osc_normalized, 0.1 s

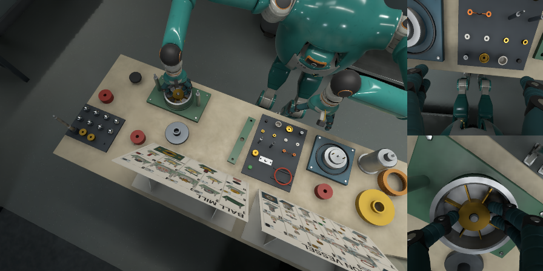R 464 -519 56, -1 0 -100, -52 86 0, 43, tips 0 -32 145, 12 26 146, -12 31 146. L 456 1 147, 0 0 -100, -2 -100 0, 126, tips 0 75 145, 12 -74 147, -12 -74 147. Base. Camera 910 -245 917, -32 -11 -94, -34 94 0

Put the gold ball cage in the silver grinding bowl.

[0.003, 0.000, 0.062, 0.000, 0.000, 0.000, 0.28, 0.000, 0.000, 0.000, 0.000, 0.000, 0.000, 0.000, 0.000, 0.000, 0.056, 0.031, 0.037, -0.005, -0.004, -0.012, -1.00, 0.000, 0.000, 0.000, 0.000, 0.000, 0.000, 0.000, 0.000, 0.000, 0.000, 0.000, 0.000]
